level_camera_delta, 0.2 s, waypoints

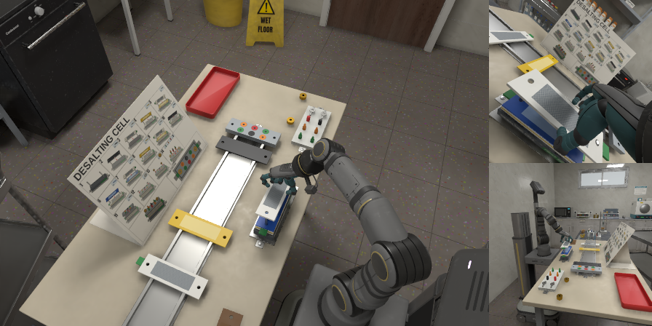R 91 920 583, -5 99 -12, -91 0 41, 32, tips 13 9 93, 13 70 93, 5 38 53. Base. Camera 1033, 0 80 60, 100 0 0

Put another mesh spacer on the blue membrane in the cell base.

R500501499503500499485t501508498i501492498m500500499
